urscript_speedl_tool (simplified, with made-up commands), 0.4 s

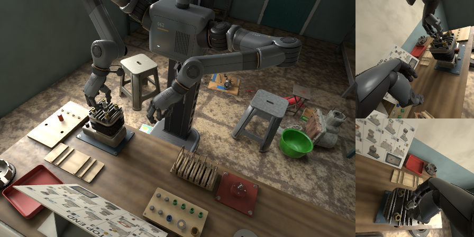R -252 615 648, 20 96 18, -73 27 -63, 23, tips 17 25 123, 25 65 125, 6 65 124, -13 41 62. L -11 589 570, 0 100 0, 87 0 50, 47, tips 17 -15 124, 26 -78 125, 6 -78 125, -13 -40 66. Base. Camera 832, 7 72 69, 100 -9 0

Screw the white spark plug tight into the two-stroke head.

right: speedl(in_tool([0.002, -0.006, 0.002, 0.01, -0.58, -2.05]), a=5)
right: rq_move(199)
right: set_thumb([0.001, 0.003, 0.001])
right: set_index([0.000, 0.000, 0.000])
right: set_middle([0.000, 0.000, 0.000])
right: set_ring([0.000, 0.001, 0.003])
left: speedl(in_tool([0.000, 0.000, 0.000, 0.00, 0.00, 0.00]), a=5)
left: rq_move(129)
left: set_thumb([0.000, 0.000, 0.000])
left: set_index([0.000, 0.000, 0.000])
left: set_middle([0.000, 0.000, 0.000])
left: set_ring([0.000, 0.000, 0.000])
set_base([0.000, 0.000, 0.000])
